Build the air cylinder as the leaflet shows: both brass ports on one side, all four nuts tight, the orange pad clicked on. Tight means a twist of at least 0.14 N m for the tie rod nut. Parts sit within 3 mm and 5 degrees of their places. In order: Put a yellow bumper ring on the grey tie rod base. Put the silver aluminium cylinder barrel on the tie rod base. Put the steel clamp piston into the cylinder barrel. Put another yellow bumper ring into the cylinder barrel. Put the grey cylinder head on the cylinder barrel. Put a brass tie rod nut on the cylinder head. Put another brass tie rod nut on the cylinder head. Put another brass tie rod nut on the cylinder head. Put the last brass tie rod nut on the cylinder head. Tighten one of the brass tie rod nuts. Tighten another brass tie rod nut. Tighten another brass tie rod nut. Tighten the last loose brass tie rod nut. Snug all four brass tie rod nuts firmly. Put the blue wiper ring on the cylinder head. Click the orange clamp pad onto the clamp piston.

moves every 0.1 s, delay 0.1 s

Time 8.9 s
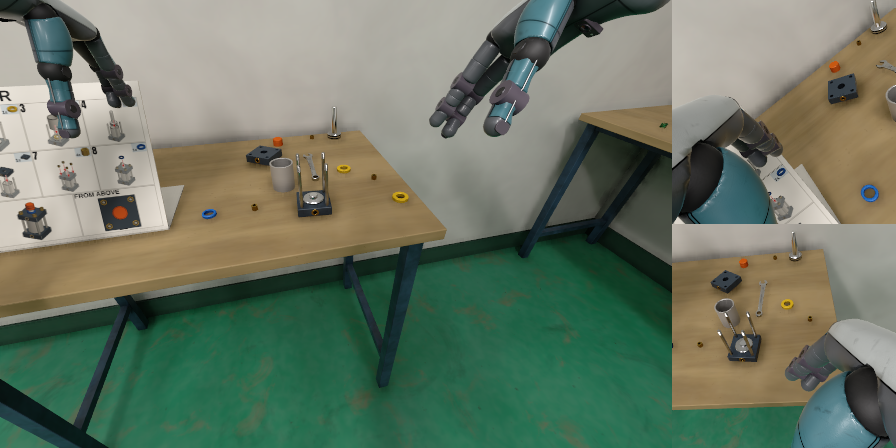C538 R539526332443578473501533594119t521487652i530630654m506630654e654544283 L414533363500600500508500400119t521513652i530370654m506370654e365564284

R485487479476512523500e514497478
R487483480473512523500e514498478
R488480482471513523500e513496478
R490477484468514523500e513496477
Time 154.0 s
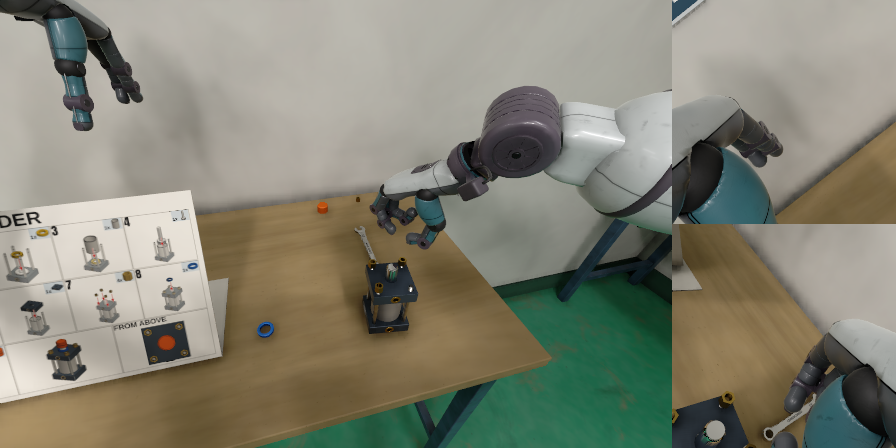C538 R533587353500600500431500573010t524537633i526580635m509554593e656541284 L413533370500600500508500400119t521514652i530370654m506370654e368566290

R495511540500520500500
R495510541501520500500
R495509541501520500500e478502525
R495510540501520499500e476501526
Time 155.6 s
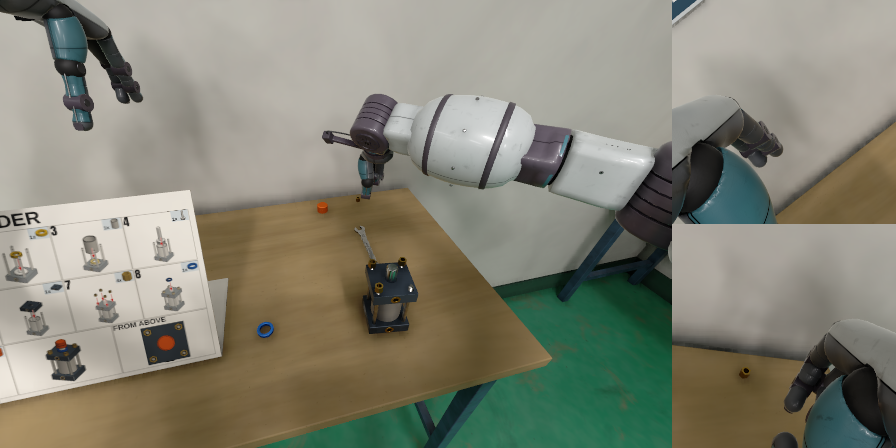C538 R526603419499600499535501594010t524537633i526580635m509554593e612547322 L413533370500600500508500400119t521514652i530370654m506370654e368566290

R495510541501520499500e453504518
R495510540501519499500e450504517
R496509537501518499500e451504514
R496510532501516499500e453504511
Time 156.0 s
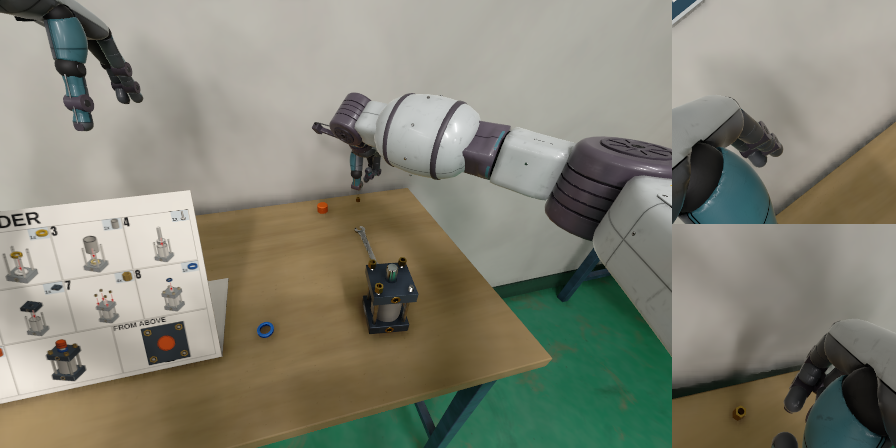C538 R524607435500600499559501581010t524537633i526580635m509554593e592549330 L413533370500600500508500400119t521514652i530370654m506370654e368566290

R497515524502512499500
R498519516502508499500
R499519508
R500513504
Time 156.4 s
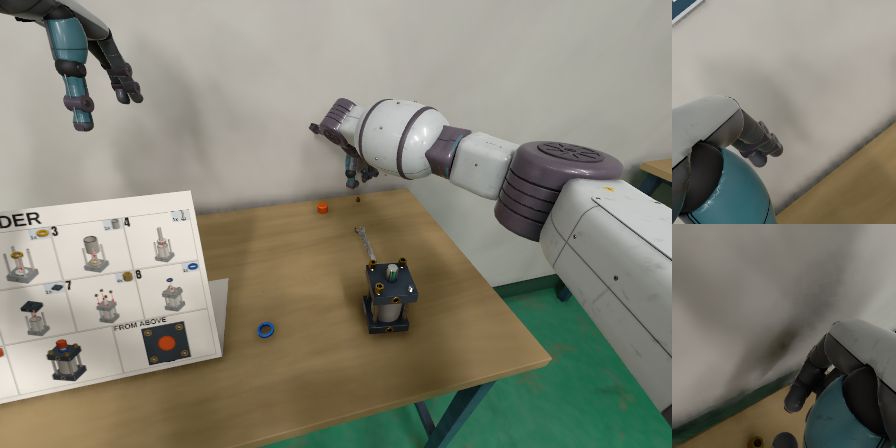C538 R523612444500600499570501571010t524537633i526580635m509554593e577552334 L413533370500600500508500400119t521514652i530370654m506370654e368566290

R500507501501500500500
hold
hold
hold
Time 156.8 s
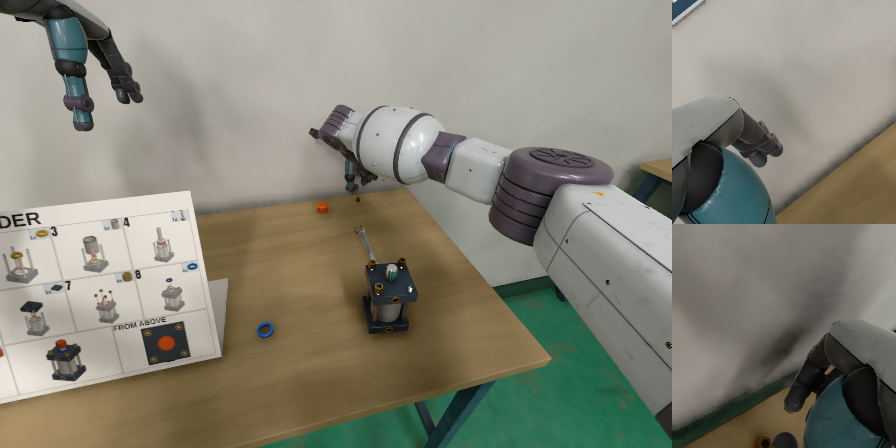C538 R523616445500600500571500571010t524537633i526580635m509554593e575554334 L413533370500600500508500400119t521514652i530370654m506370654e368566290

R500503500500498500500
R500505500500495500500
R500509500500492500500
R500512500500491500500
R501518499500493500500
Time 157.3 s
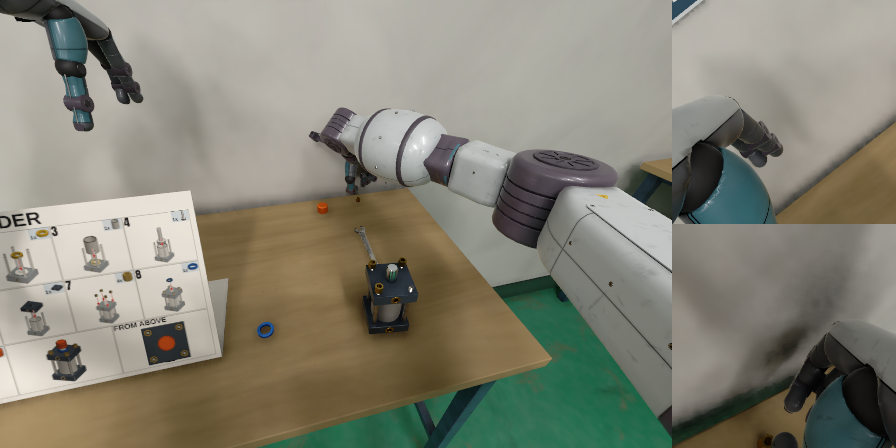C538 R522618445500600500566500575010t524537633i526580635m509554593e577555333 L413533370500600500508500400119t521514652i530370654m506370654e368566290

R500522500500496500500e503508498
R499520500
R499514500
hold
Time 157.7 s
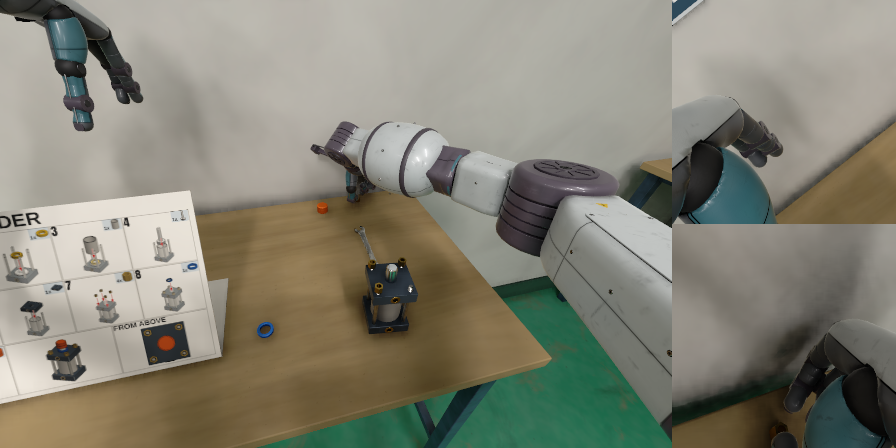C538 R522625445501600500561500579010t524537633i526580635m509554593e578558333 L413533370500600500508500400119t521514652i530370654m506370654e368566290

R500502500
hold
hold
R500495500
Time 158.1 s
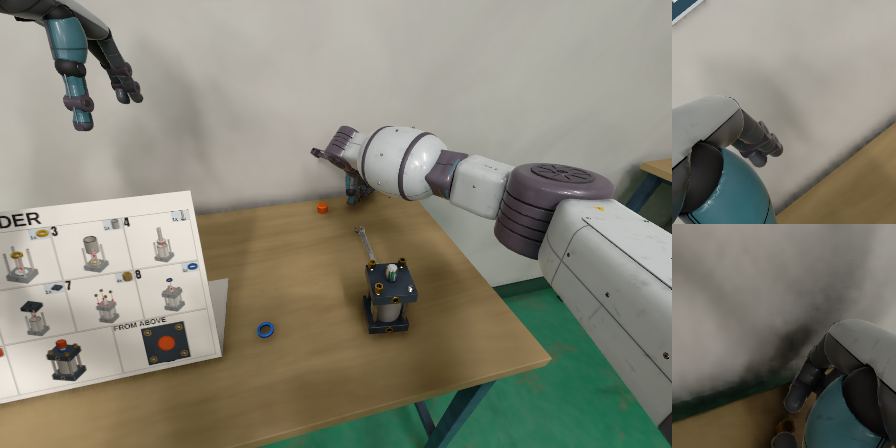C538 R522627445500600500561500579010t524537633i526580635m509554593e578559333 L413533370500600500508500400119t521514652i530370654m506370654e368566290

R500491500
R500485500
R500484500
R500486500
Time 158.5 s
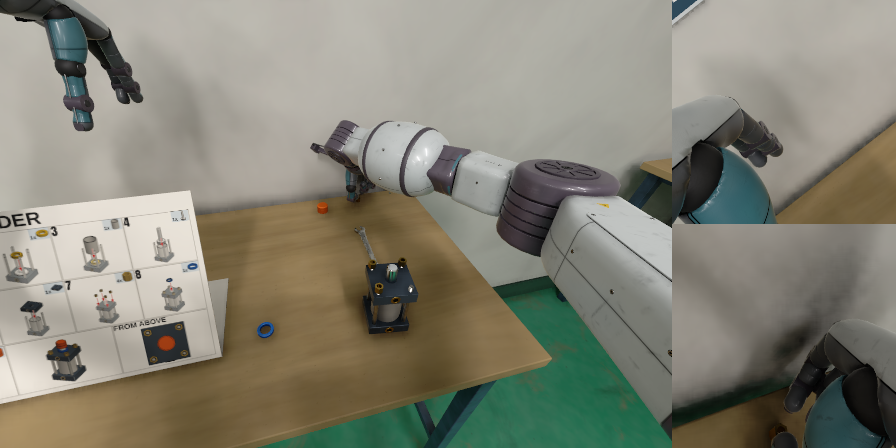C538 R522623445500600500561500579010t524537633i526580635m509554593e578558333 L413533370500600500508500400119t521514652i530370654m506370654e368566290

R500491500
R500496500
hold
hold
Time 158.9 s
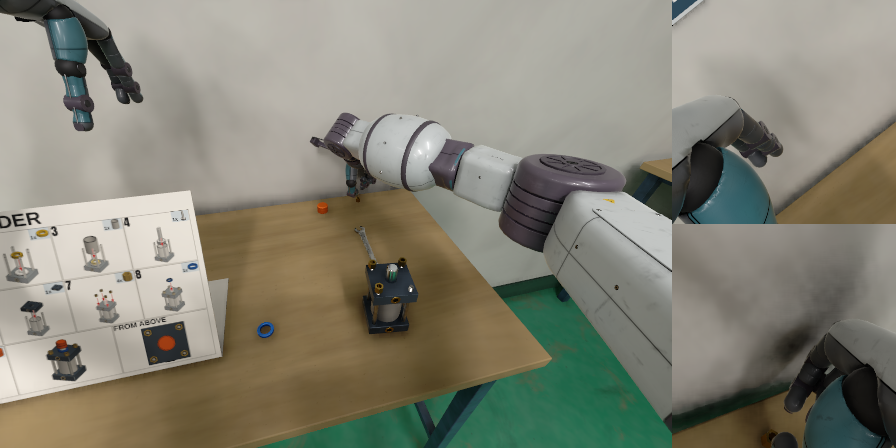C538 R522620445500600500561500579010t524537633i526580635m509554593e579556333 L413533370500600500508500400119t521514652i530370654m506370654e368566290

hold
R500500500500502500500
R500500500500505500500
R500501500500508500500
R500503500500509500500e489498502
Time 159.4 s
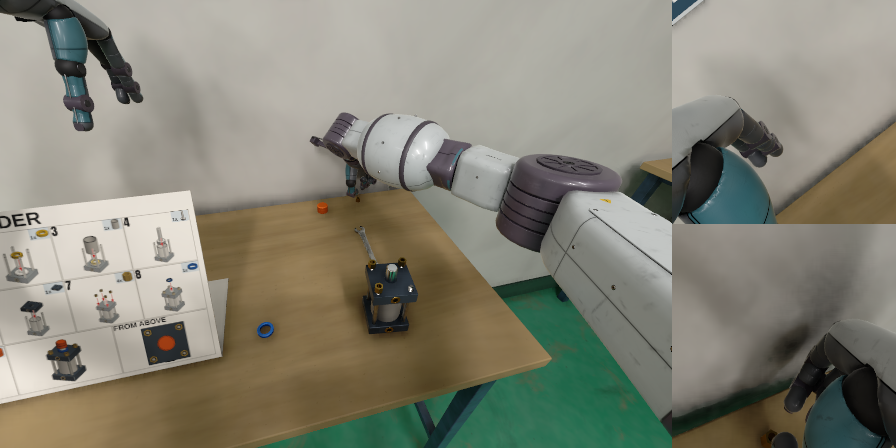C538 R522620445500600500564500576010t524537633i526580635m509554593e578556333 L413533370500600500508500400119t521514652i530370654m506370654e368566290

R500511500500507500500
R500517500500504500500
R500519499
R500513500
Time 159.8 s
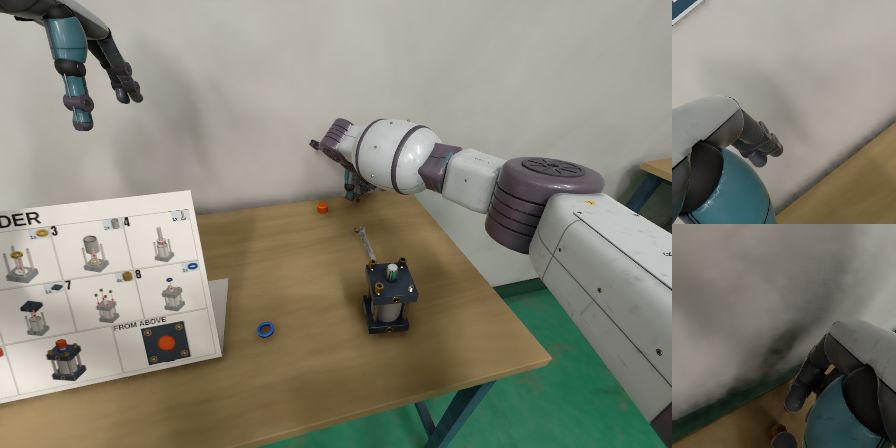C538 R522624445500600500571500571010t524537633i526580635m509554593e574557334 L413533370500600500508500400119t521514652i530370654m506370654e368566290

R500507500
hold
hold
Rt500503500i500499500
Rt500506500i500495500
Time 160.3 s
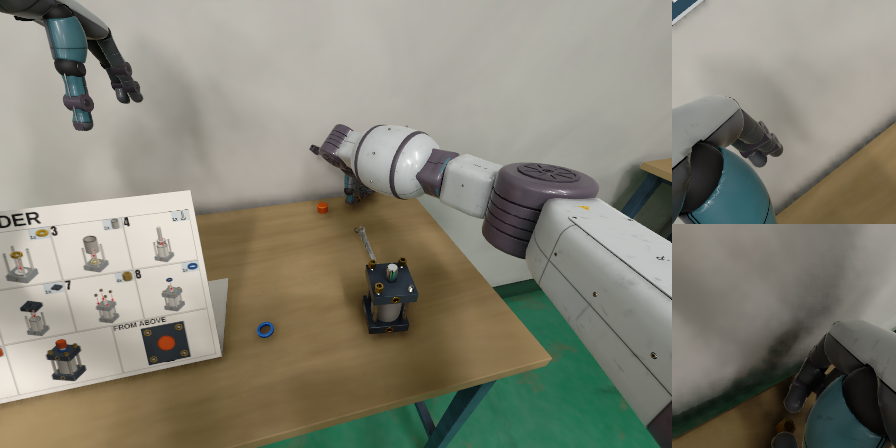C538 R522627445500600500571500571010t524537633i526580635m509554593e573559333 L413533370500600500508500400119t521514652i530370654m506370654e368566290

hold
Ri500495500
Rt500502500i500495500
Rt500502500i501495500
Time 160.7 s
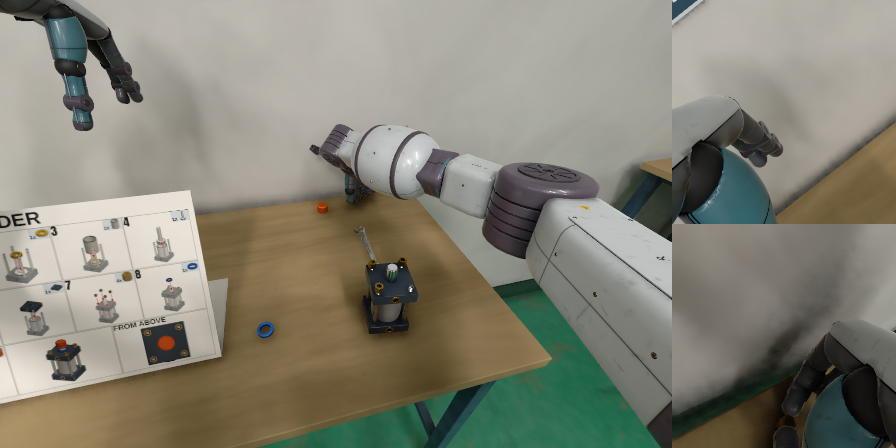C538 R522627445500600500571500571002t524542633i527574635m509554593e573559333 L413533370500600500508500400119t521514652i530370654m506370654e368566290

Rt500498500i500499500
Rt500501498i500498498m500500499
Rt501505497i501496497m500500496
Rt501508496i501494496
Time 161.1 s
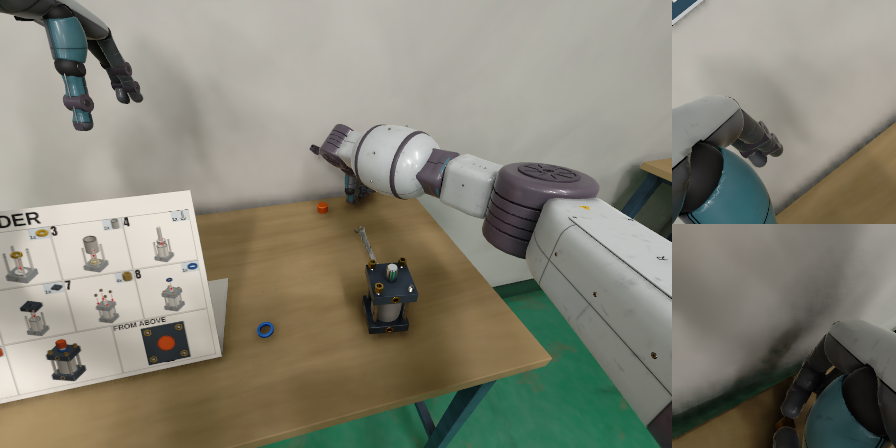C538 R522627445500600500571500571001t524542633i527572635m509554592e573559333 L413533370500600500508500400119t521514652i530370654m506370654e368566290

Ri501494497m500500496
Rt501507498i501493497m500500496
Rm500500496
Rm500500496
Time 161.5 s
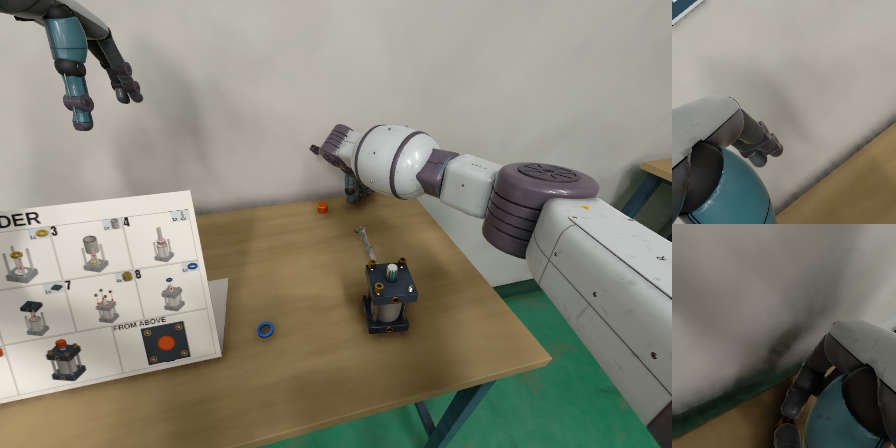C538 R522627445500600500571500571000t524544632i527572635m509554587e573559333 L413533370500600500508500400119t521514652i530370654m506370654e368566290

Rt501507497i502492496m500500496
R500498500
R500495500m500500496
R500491500
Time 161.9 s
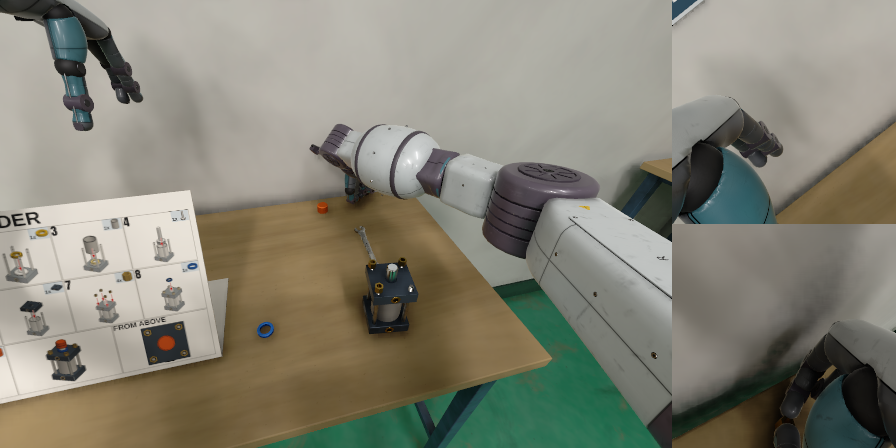C538 R522626445500600500571500571000t525544632i528572635m509554582e573559333 L413533370500600500508500400119t521514652i530370654m506370654e368566290

R500488500
R500483500m500502498
R500481500
R500484500
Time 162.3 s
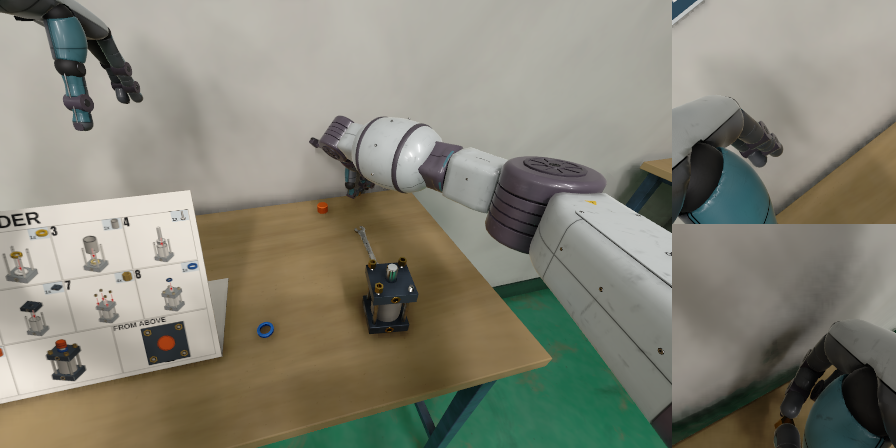C538 R522621445500600500571500571000t525544632i528572635m509555579e574557333 L413533370500600500508500400119t521514652i530370654m506370654e368566290

R500490500
R500495500
Re499495501
hold
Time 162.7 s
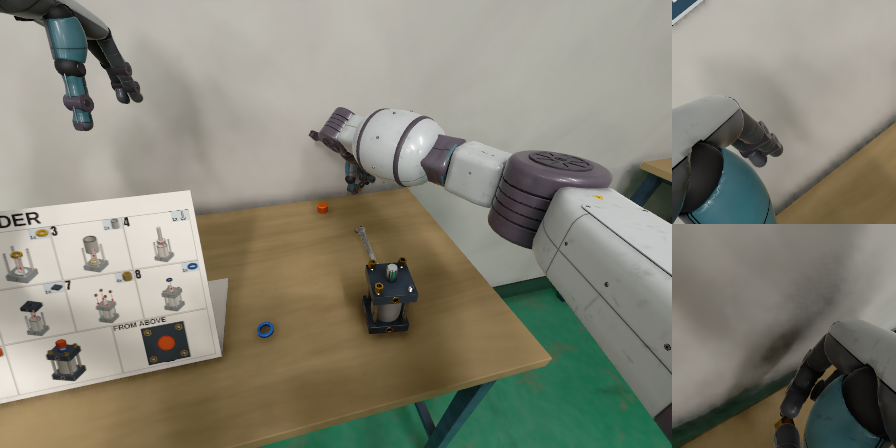C538 R522617445500600500571500571000t525544632i528572635m509556578e575555334 L413533370500600500508500400119t521514652i530370654m506370654e368566290

hold
R500493500
R500483500
R500466497
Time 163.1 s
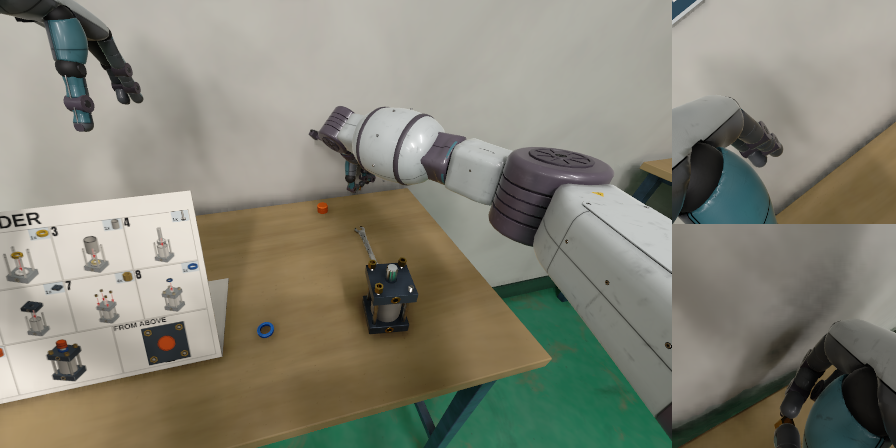C538 R522615445500600500571500571000t525544632i528572635m509556578e575554334 L413533370500600500508500400119t521514652i530370654m506370654e368566290

R501455491
R503452479e524476497
R505461464e533480495
R507475451e543488490
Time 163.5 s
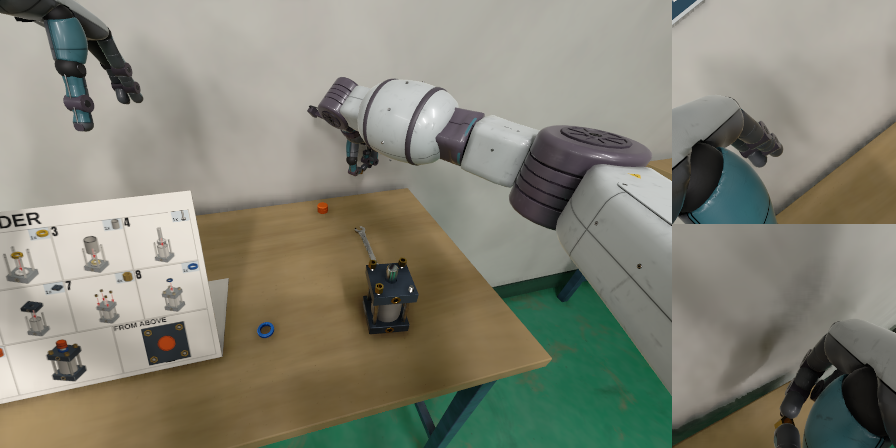C538 R523598439500600501571499571000t525544632i528572635m509556578e580546333 L413533370500600500508500400119t521514652i530370654m506370654e368566290

R508488444e544496488
R509496441e543500486
R508498441e538501486
R508498440e534502486
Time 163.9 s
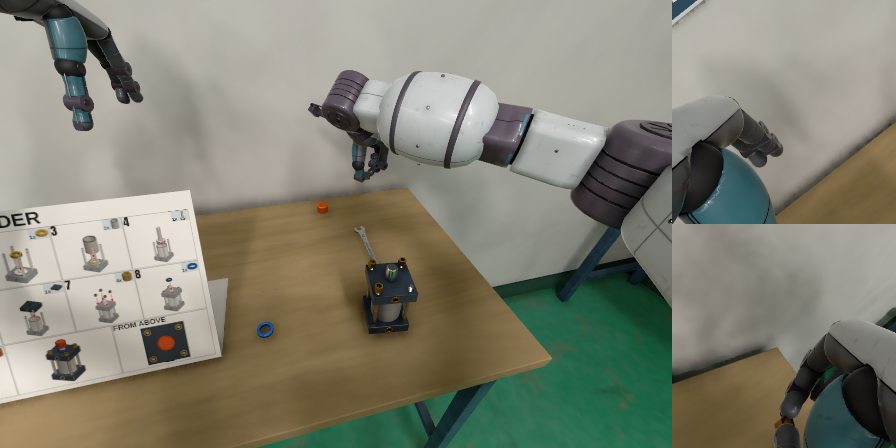C538 R526593416500600502571499571000t525544632i528572635m509556578e598543328 L413533370500600500508500400119t521514652i530370654m506370654e368566290

R507498440e531499486
R507497440e529484486
R507497440e526467486
R508497440e524459485
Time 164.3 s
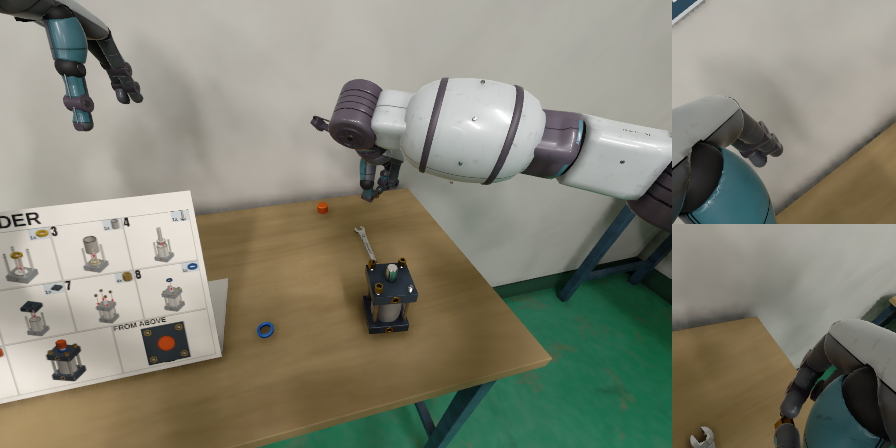C538 R528592395500600502571499571000t525544632i528572635m509556578e612542322 L413533370500600500508500400119t521514652i530370654m506370654e368566290

R508498440e519457485
R508498440e517461485 Le500499500
R508497440e514459484
R508498439e512462484
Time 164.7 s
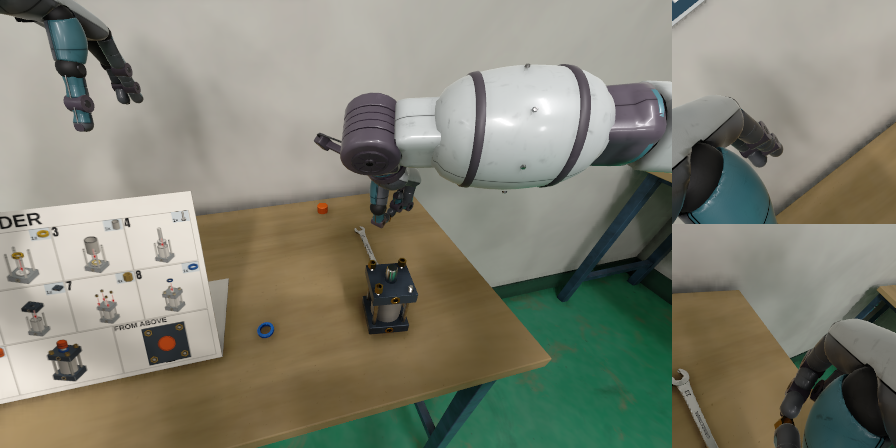C538 R532591367500600502571499571000t525544632i528572635m509556578e621525316 L413533371500600500508500400119t521514652i530370654m506370654e368566290

R508497440498501500500e507463485
R507498441e506475488
R506497446e505476489
R506500454e501479491
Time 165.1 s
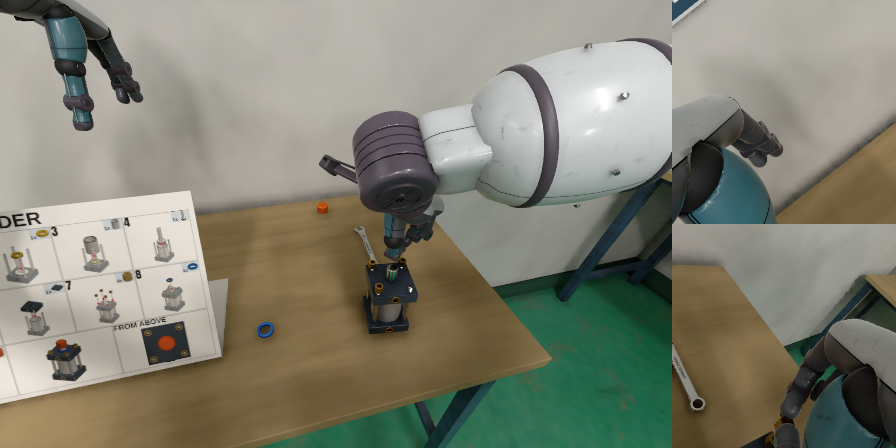C538 R535590343500600502571499570000t525544632i528572635m509556578e626512309 L413533371500600500508500400119t521514652i530370654m506370654e368566290

R505502465e499485494
R503506479e499494498
R501509490e498503502
R500507498e498503502
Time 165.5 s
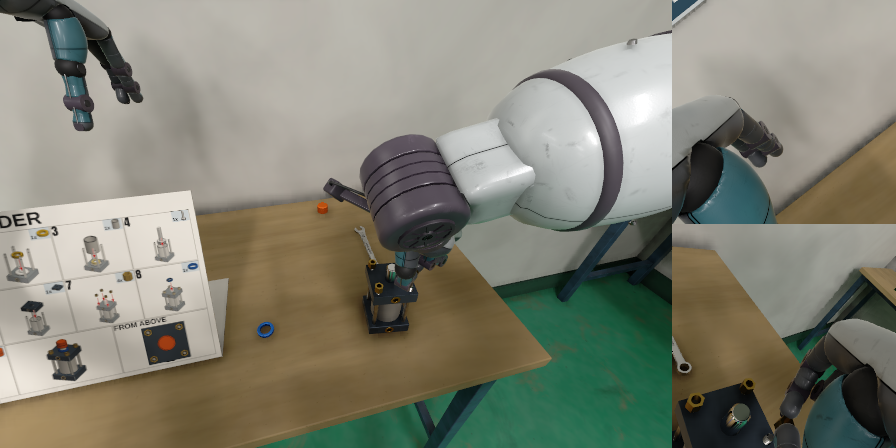C538 R537591330500600501571499570000t525544632i528572635m509556578e627506307 L413533370500600500508500400119t521514652i530370654m506370654e368566290

hold
R500501500499500500500
hold
hold
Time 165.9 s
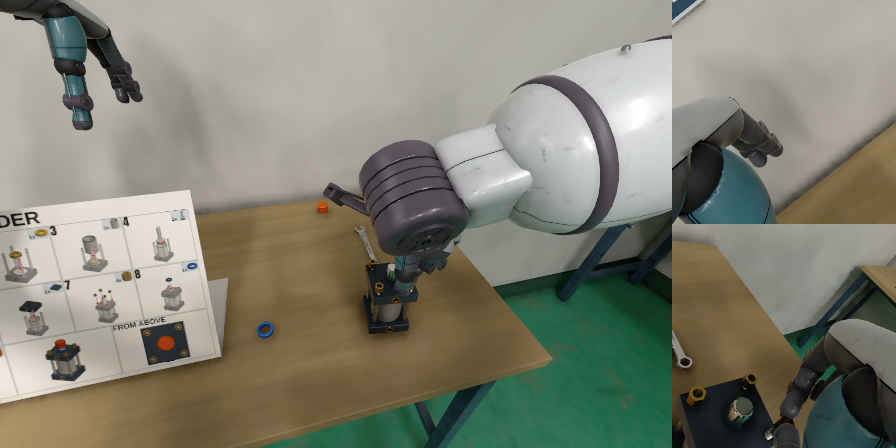C538 R537592330500600500571500570000t525544632i528572635m509556578e626506307 L413533370500600500508500400119t521514652i530370654m506370654e368566290

R499503500
R498506501
R498508501
R499507500
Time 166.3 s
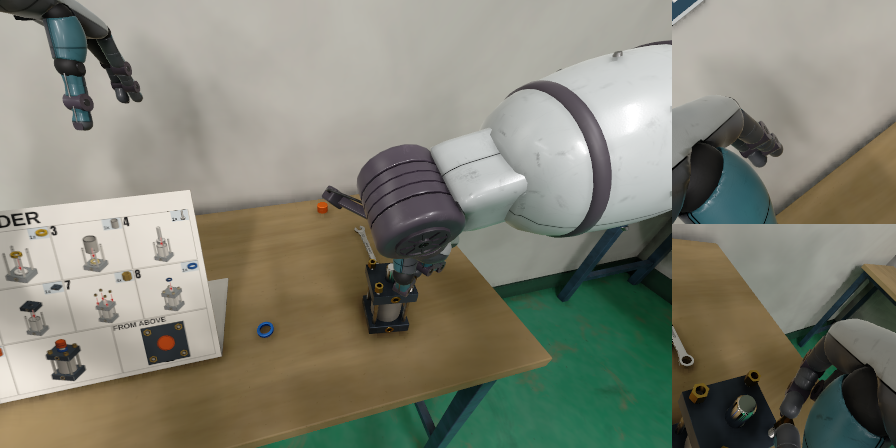C538 R536594330500600500571500570000t525544632i528572635m509556578e626507308 L413533370500600500508500400119t521514652i530370654m506370654e368566290

R501505500
R502504500t502507498i501492496
R502503500
R502503500
